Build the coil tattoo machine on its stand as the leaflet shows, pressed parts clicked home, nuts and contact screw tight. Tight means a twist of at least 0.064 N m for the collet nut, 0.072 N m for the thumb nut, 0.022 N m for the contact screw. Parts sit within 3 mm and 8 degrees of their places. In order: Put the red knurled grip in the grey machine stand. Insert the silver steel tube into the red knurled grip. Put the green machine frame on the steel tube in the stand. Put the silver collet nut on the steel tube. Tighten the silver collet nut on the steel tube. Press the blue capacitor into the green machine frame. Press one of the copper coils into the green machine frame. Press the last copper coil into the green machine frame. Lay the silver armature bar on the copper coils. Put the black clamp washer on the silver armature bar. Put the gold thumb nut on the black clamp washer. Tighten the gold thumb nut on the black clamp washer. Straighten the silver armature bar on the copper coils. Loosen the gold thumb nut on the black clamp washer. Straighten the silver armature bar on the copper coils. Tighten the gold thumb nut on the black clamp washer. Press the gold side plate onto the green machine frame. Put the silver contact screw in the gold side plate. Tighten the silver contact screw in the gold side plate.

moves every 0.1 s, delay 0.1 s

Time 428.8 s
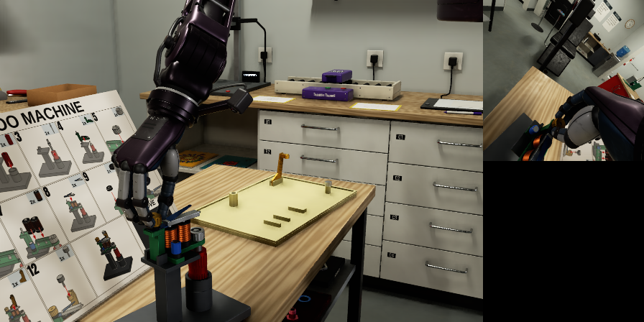C515 R475560397499600500442500419011t513527604i520551605m505551605r492534548l482534544e502478470

Rt500516494i499492497
hold
Rt500509497i499496498m500496498
Rt500501500i499500500m500499500r501500500
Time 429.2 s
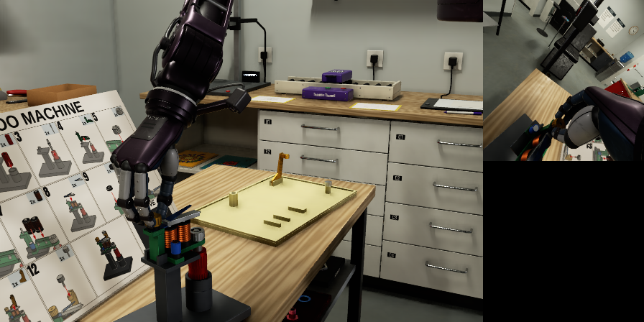C515 R475560397499600500443499418012t513527604i520552605m505551605r491535547l482534543e502478470

Rt500498500i500502500m500502500
R501500499t500496500i500504500m500504500
Rt500493500i500507500m500507500r500500502l500500501
R501500499m500507500r499500503l500499503
Rt500496500r499499503
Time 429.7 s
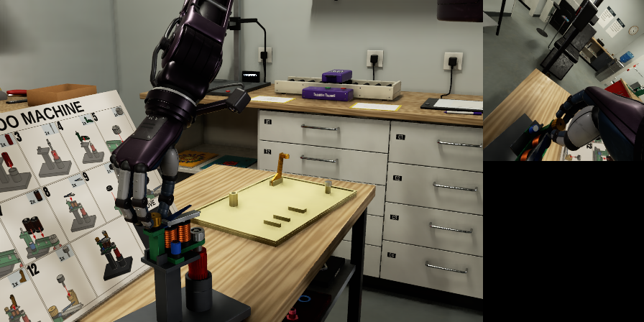C515 R475560397499600500443499418023t513521604i520557605m505557605r492535548l482534543e502478470

Rm501502500r500499505l500499505
R501495499
R501486499r500500503
R502482499500501500500r500500502l500500502
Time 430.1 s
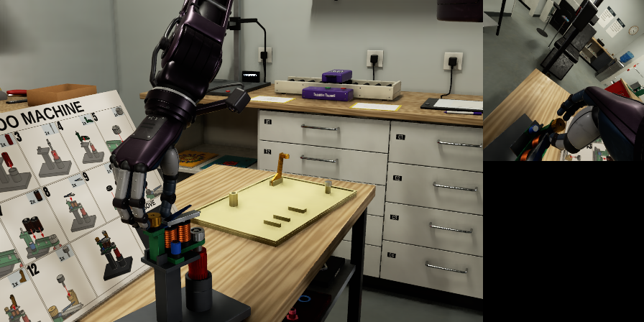C515 R475559397499600500443499418028t513519604i520559605m505560605r492534554l482533549e502476470

R503485500500503500500
R504491501501506500500
R504495502501512500500r500500501
R503497502500517500500
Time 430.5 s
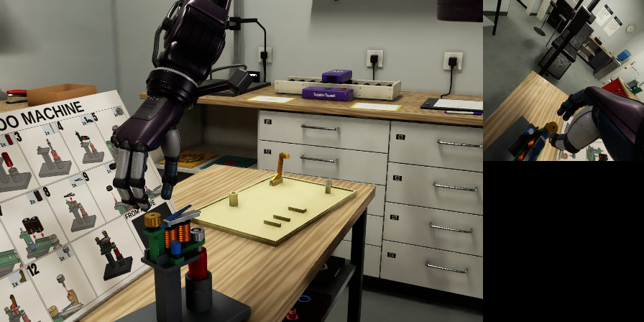C515 R475553397499600500438500422028t513519604i520560605m506560605r492533555l482533550e502475473

R504499502500520500500
R504498502500520501500
R504499502500520501500e501508498
R504499503500520500500
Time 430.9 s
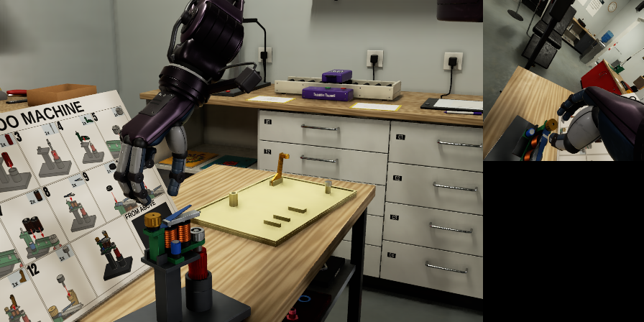C515 R476553399499600500419499442028t513519604i520560605m506560605r492534556l482533550e503480474

R505499503500519500500
R505499503500519500500
R505499503500519500500
R504500503501520500500
